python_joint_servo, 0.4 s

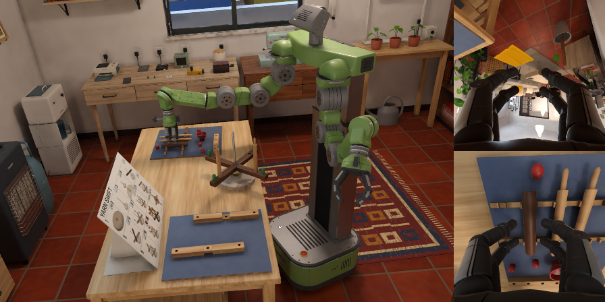R joints 19 48 32 25 132 132 -133, 653 -383 69, 0 0 -100, -41 -91 0, 39, tips 18 -28 147, 18 27 147, -18 27 147, -18 -27 147. L joints 69 -3 75 73 155 126 29, 356 672 242, 54 47 -70, -66 76 0, 37, tips 19 27 146, 18 -26 146, -18 -26 146, -18 26 147. Torso joints 616. Base. Camera 1081 1455 1032, -32 -81 -50, -91 41 -7
right.servo_j([0.338, 0.843, 0.550, 0.431, 2.310, 2.307, -2.327])
right.gripper.move(0.039)
right.move_thumb(0.018, -0.028, 0.147)
right.move_index(0.018, 0.027, 0.147)
right.move_middle(-0.018, 0.027, 0.147)
right.move_ring(-0.018, -0.027, 0.147)
left.servo_j([1.198, -0.057, 1.303, 1.279, 2.711, 2.200, 0.512])
left.gripper.move(0.037)
left.move_thumb(0.019, 0.027, 0.146)
left.move_index(0.018, -0.026, 0.146)
left.move_middle(-0.018, -0.026, 0.146)
left.move_ring(-0.018, 0.026, 0.147)
torso.move(0.616)
base.move(0.000, 0.000, 0.000)

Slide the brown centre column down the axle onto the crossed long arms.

right.servo_j([0.336, 0.843, 0.544, 0.434, 2.314, 2.297, -2.319])
right.move_thumb(0.018, -0.027, 0.147)
left.move_thumb(0.019, 0.026, 0.146)
left.move_middle(-0.018, -0.025, 0.146)
